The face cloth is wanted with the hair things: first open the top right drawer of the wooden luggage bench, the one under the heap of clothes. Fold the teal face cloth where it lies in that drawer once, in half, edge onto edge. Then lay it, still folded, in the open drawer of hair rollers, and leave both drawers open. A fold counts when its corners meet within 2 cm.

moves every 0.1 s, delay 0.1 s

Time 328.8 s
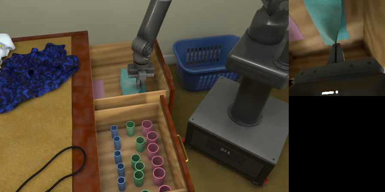C547 R498727471495600499598505518003e545585508

R516523501501500497500
R512523501501500497500
R507521501
R504517501
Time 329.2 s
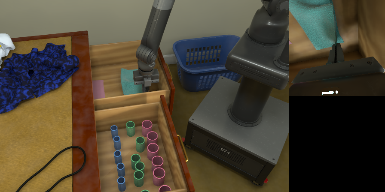C547 R504737472499600500598501518003e543591506

R502509500
hold
R500500500
hold
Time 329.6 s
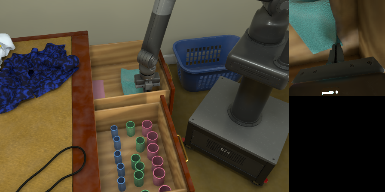C547 R505741472499600500598501518003e541594504

R500500500500499500521
hold
hold
hold
hold
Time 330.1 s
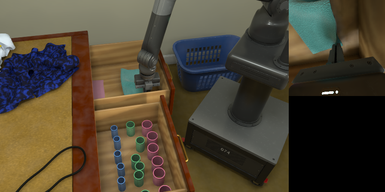C547 R505741472499600500598501519006e541594504

hold
hold
R500492500
R499479500500500499500
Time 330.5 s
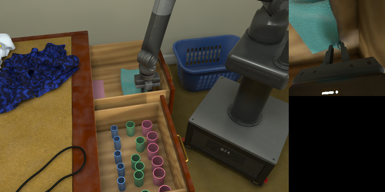C547 R505741472499600500598501519024e541594504

R497470505500496498500
R494466512500488498500
R490469520500479499500
R487475527500471501506
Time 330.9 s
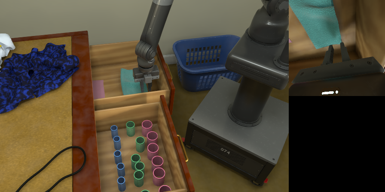C547 R504730474501600500596499526024e544587511

R487481532500466501500
R489485535500465501500
R491491536500465500500
R494495537500465500500
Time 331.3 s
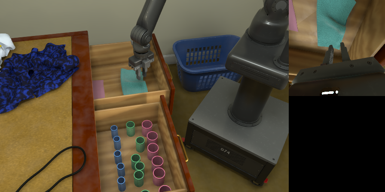C547 R498721487500600500574500567029e548584528

R497499538500465500500
R499501539501465500500
R500503534501469500500
R500502526500477500500
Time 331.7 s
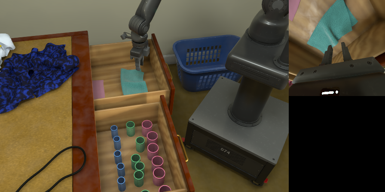C547 R496720503500600500531500595030e551587545

R500501516500486500500
R500500507500494500500
R500500501
hold
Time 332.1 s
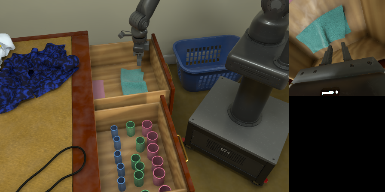C547 R496721510500600500507500600030e553589552

hold
R499507503500501500500
R498517509500503500500
R498527513500504501500
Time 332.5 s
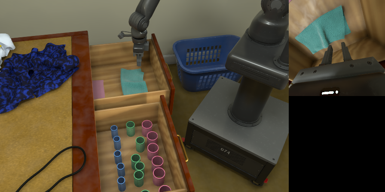C547 R496723511500600500508500600030e553590552

R497532515500505501500
R497534513500504500500
R498530508500502500500
R499525503
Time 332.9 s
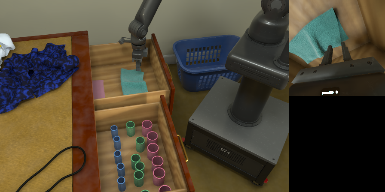C547 R495737517500600500514500599030e549599553

R500522501
R500516501
R500507500
hold
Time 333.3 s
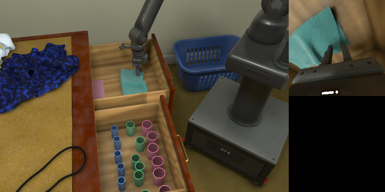C547 R495745517500600500515500599030e546606552

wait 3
R500500500
R500501500
hold
R500501500
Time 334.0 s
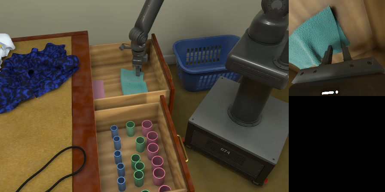C547 R495745517500600500515500599030e546606552

R500501500
hold
R500501500
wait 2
R500501500500500500470
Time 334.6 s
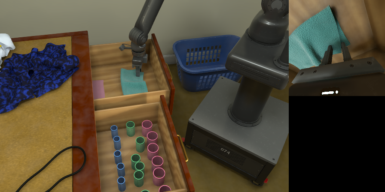C547 R495746517500600500515500599030e546607552

hold
R500500500
hold
hold
hold
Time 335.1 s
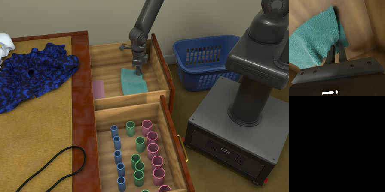C547 R495745517500600500514500599009e546606552

hold
hold
R498493501500499500500
R496485501501497500500
R494480501501496500500
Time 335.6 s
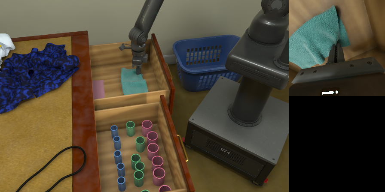C547 R495745517500600500514500599004e546606552

R492479502501494500500
R488479505501492500500
R486481506502490499500
R486484505502490500500
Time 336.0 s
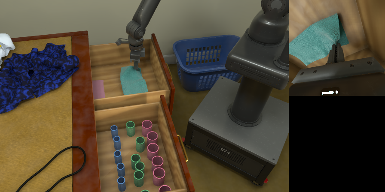C547 R491736518500600501505499600004e548602553

R488488504502492500500
R492493503
R497498501500498500500
hold
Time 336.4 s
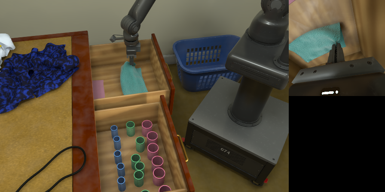C547 R486730520500600504495496600004e549601554

hold
hold
R501501501
R505507504501498500500
R508514507501497500500
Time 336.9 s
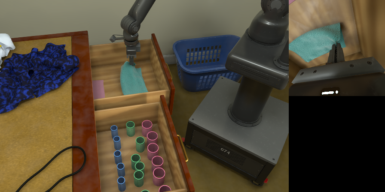C547 R486731520500600503494497600004e549601554

R509518507500496500500
R508519506500497500500
R506517506500498500500
R504515504500498500500
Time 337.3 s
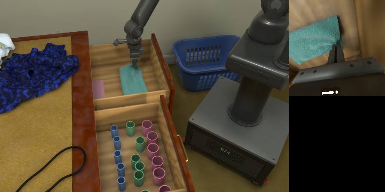C547 R489739523499600504489496599004e548604555

R503509503
hold
hold
hold
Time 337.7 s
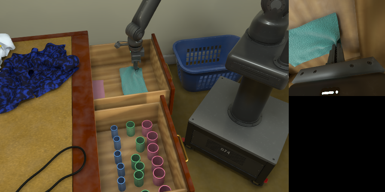C547 R490742524499600504488496599004e548607556

R502500500
R504500501500501500522
hold
hold
R501500500
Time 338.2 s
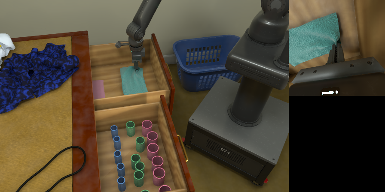C547 R491742525499600504489496599004e548606556

hold
hold
R500498500
R500488499
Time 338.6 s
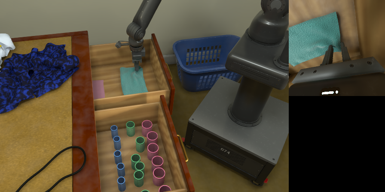C547 R492742525499600504489496599026e548606556

R500476498499500500514
R501468493499503500500
R501465486499507499500
R501468477499512499500
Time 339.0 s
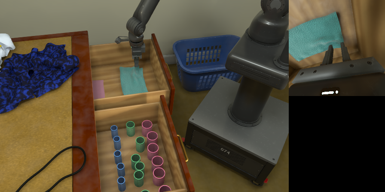C547 R492733524499600503491497600026e551600556

R501472473498516500500
R501478475498515500500
R501484482498512500500
R500491489
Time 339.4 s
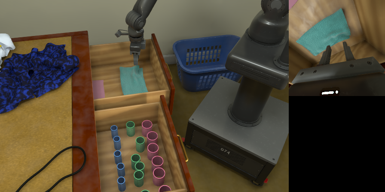C547 R492722515500600501509499600040e552590551

R500497496500502500500
hold
hold
R499503502500509500496
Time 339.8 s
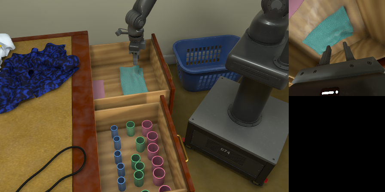C547 R492719511500600500517500599040e552589549

R497507504500519500500
R496511505501526501500
R496513505502531501500
R496514506502533501500
